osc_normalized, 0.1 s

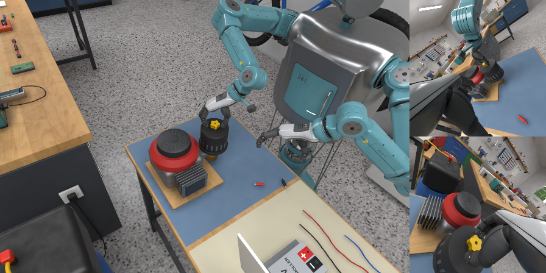R 531 -81 204, 0 -1 -100, 77 -64 0, 42, tips 15 18 124, 21 76 125, 4 75 126. L 461 161 253, 6 -9 -99, -59 80 -11, 96, tips 15 21 118, 21 -115 119, 4 -116 120. Base. Camera 965 438 846, -42 -55 -72, -82 57 4

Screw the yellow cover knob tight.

[-0.004, 0.003, 0.000, 0.011, 0.004, 0.322, 0.11, 0.000, 0.000, 0.000, 0.000, 0.000, 0.000, 0.000, 0.000, 0.000, 0.000, 0.000, 0.000, 0.000, 0.000, 0.000, -1.00, 0.000, 0.000, 0.000, 0.000, 0.000, 0.000, 0.000, 0.000, 0.000, 0.000, 0.000, 0.000]
